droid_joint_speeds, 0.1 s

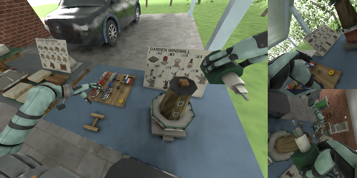R joints 93 73 -41 111 141 -87 -20, 475 -122 376, 39 8 -92, -23 97 -1, 51, tips 13 9 105, 17 72 105, 3 73 105. L joints -13 54 36 129 110 -69 9, 398 359 170, 22 -35 -91, -87 35 -34, 81, tips 13 11 103, 18 -89 104, 4 -90 105. Torso joints 161. Base. Head 20 36. Camera 197 30 550, 60 28 -75, 33 -94 -8

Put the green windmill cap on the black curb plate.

[0.36, -0.36, -0.18, 0.26, -0.36, 0.20, 0.62, 0.55, 0.000, 0.000, 0.000, 0.000, 0.000, 0.000, 0.000, 0.000, 0.000, 0.00, 0.00, 0.00, 0.00, 0.00, 0.00, 0.00, 0.00, 0.000, 0.000, 0.000, 0.000, 0.000, 0.000, 0.000, 0.000, 0.000, 0.000, 0.000, 0.000, 0.00, 0.00, 0.00]
